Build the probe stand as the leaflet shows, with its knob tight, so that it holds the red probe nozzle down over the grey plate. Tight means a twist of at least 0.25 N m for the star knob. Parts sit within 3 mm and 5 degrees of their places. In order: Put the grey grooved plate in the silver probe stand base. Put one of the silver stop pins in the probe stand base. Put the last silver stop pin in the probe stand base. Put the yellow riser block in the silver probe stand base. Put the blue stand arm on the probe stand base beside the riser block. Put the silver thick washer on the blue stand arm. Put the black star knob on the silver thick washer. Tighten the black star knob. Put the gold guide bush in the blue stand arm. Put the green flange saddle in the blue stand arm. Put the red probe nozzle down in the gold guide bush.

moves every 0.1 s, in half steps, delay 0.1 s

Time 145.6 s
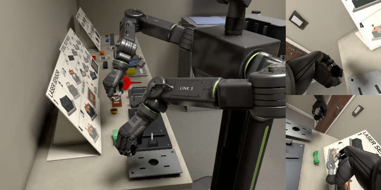C528 R472623476500600500447500415012t514522591i514556592m505537556r492535550l482534545e489567571 L491626405499600500589501546033t513484604i518438605m503439605r490445602l476443592e568561368

L591476453e605502468
L589478456
L575482462
L558486472
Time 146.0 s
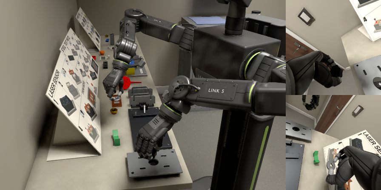C528 R472623476500600500447500415012t514522591i514556592m505537556r492535550l482534545e489567571 L503623398499600500589501546033t513484604i518438605m503439605r490445602l476443592e586562362

L536492481
hold
hold
hold
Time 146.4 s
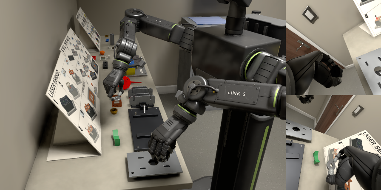C528 R472623476500600500447500416012t514522591i514556592m505537556r492535550l482534545e489567571 L513621393500600500589500546033t513484604i518438605m503439605r490445602l476443592e595564361

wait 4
L503498503
hold
hold
hold
L501500501
B499497500
B496492500
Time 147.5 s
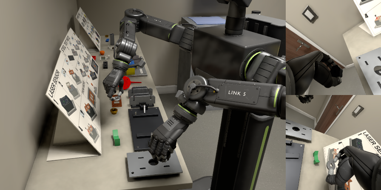C528 R472623476500600500446500416012t514522591i514556592m505537556r492535550l482534545e489567571 L513621393500600500589500546033t513484604i518438605m503439605r490445602l476443592e596564361

B493486500
B491480500
B488473500
B485468500
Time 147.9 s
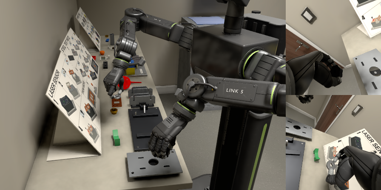C528 R472623480500600500446500416012t514522591i514556592m505537556r492535550l482534545e488567577 L513621397500600500589500546033t513484604i518438605m503439605r490445602l476443592e595564366

B483463500
B481458501
B478453501
B476448500
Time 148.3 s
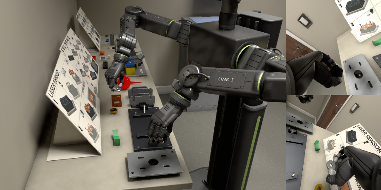C528 R472623496500600500446500416012t514522591i514556592m505537556r492535550l482534545e488567593 L512621413500600500589500546033t513484604i518438605m503439605r490445602l476443592e595564383

B475444500
B473441500
B472439500
B471436500
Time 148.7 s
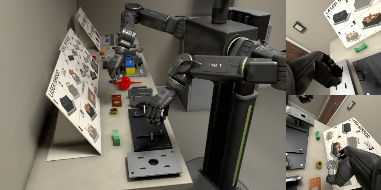C528 R470623523500600500447500415012t514522591i514556592m505537556r492535550l482534545e486567618 L511621440500600500589500546033t513484604i518438605m503439605r490445602l476443592e594564408

L501498501 B470433501
B469432501
B468431501
B468431500
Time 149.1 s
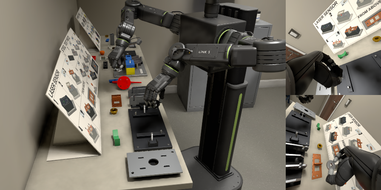C528 R469623553500600500447500415012t514522591i514556592m505537556r492535550l482534545e485567648 L509621470500600500589500546033t513484604i518438605m503439605r490445602l476443592e592564438

B468431500
B468431500
B469432501
B470434501
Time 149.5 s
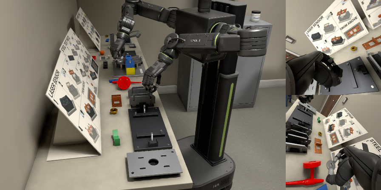C528 R467623585500600500447500415012t514522591i514556592m505537556r492535550l482534545e483567680 L508621502500600500589500546033t513484604i518438605m503439605r490445602l476443592e591564470

B471437500
B472439500
B474443500
B476446501
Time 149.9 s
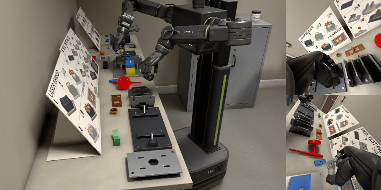C528 R466623615500600500447500415012t514522591i514556592m505537556r492535550l482534545e481567709 L506621532500600500589500546033t513484604i518438605m503439605r490445602l476443592e589564500

B477450500
B479455500
B481460500
B484465501
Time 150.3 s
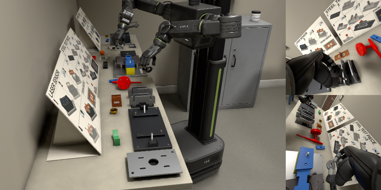C528 R464623638500600500447500415012t514522591i514556592m505537556r492535550l482534545e480567732 L505621555500600500588500547033t513484604i518438605m503439605r490445602l476443592e588564523

B487470500
B489476500
B492482500
B494488500
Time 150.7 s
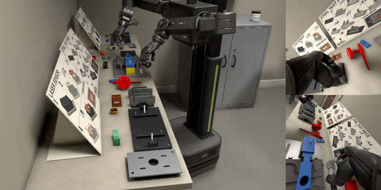C528 R464623651500600500447500415012t514522591i514556592m505537556r492535550l482534545e479567746 L504621568500600500588500547033t513484604i518438605m503439605r490445602l476443592e587564537

hold
hold
hold
Li499514497m501508498
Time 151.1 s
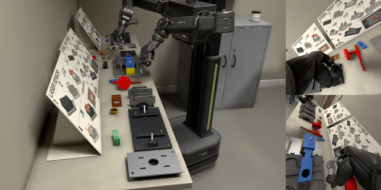C528 R464623656500600500447500415012t514522591i514556592m505537556r492535550l482534545e479567750 L504621573500600500588500547033t513484604i518438605m503439605r490445602l476443592e587564541

hold
hold
R508500491
R514502475
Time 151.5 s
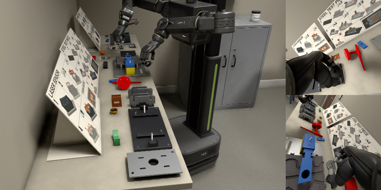C528 R464623655500600500447500415012t514522591i514556592m505537556r492535550l482534545e479567750 L504621572500600500588500547033t513484604i517438605m504439605r490445602l476443592e587564540

R523506454
R531508439
R535510432
R538512429
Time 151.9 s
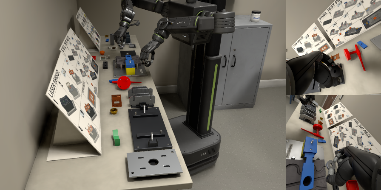C528 R466624649500600500447500415012t514522591i514556592m505537556r492535550l482534545e476566744 L504621572500600500588500547033t513484604i517438605m504439605r490445602l476443592e587564540

R538512429e470490414
R536510427
R536510427
R535510429t499502499i501495498m500500501r500500501l500500501
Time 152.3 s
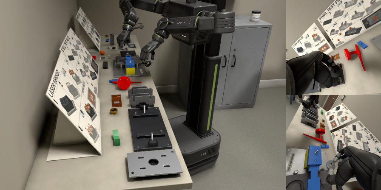C528 R472626637500600501447500415012t514522591i514556592m505537556r492535550l482534545e470564729 L504621572500600500588500547033t513484604i517438605m504439605r490445602l476443592e587563540

R530516443t499503499
R522520458m500499500r500500499
R517524469t500504498i501494497m500500499l500500499
R513526477t500502499i501495498
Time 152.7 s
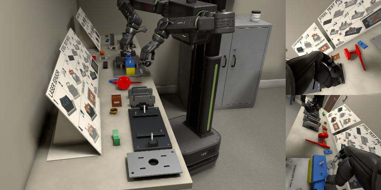C528 R477629626500600501447500415012t513521591i514556592m505537557r492535551l482534546e468565717 L505621572500600500588500547033t513484604i517438605m504439605r490445602l476443592e587563540

R510526483i501496498e496510472
R508522491m500500501r500500501l500500501
R504518498
R503514500
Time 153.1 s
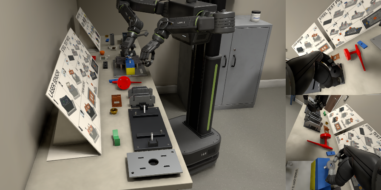C528 R479633623500600500447500415012t514521591i515555592m505537556r492535549l482534545e467567712 L504621572500600500588500547033t513484604i517438605m504439605r490445602l476443592e587563540

R501508501
hold
hold
hold
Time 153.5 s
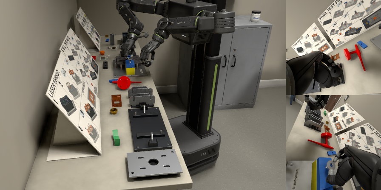C528 R479635622500600500447500415012t514521591i515555592m505537557r492535550l482534546e467569711 L505621572500600500588500547033t513484604i517438605m504439605r490445602l476443592e587563540

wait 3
R500500506
hold
hold
R500498503
hold
hold
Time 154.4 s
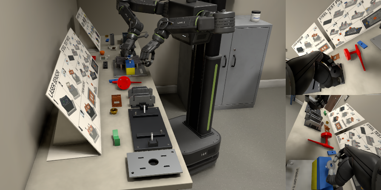C528 R479635623500600500447500415012t514521591i515555592m505537557r492535550l482534546e467569712 L505621572500600500588500547033t513484604i517438605m504439605r490445602l476443592e587563540

R500500500
R499500499
R499502499
hold
R500502500
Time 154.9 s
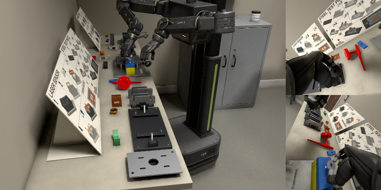C528 R478635623500600500447500415012t514521591i515555592m505537557r492535550l482534546e467569712 L505621572500600500588500547033t513484604i517438605m504439605r490445602l476443592e587563540

R501504501
R501506501
R501508501
R501508501
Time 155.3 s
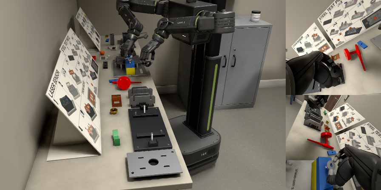C528 R478636622500600500447500415012t514521591i515555592m505537557r492535550l482534546e467569711 L505621572500600500588500547033t513484604i517438605m504439605r490445602l476443592e587563540

R501508501
R501508501
R501508501
R501510501
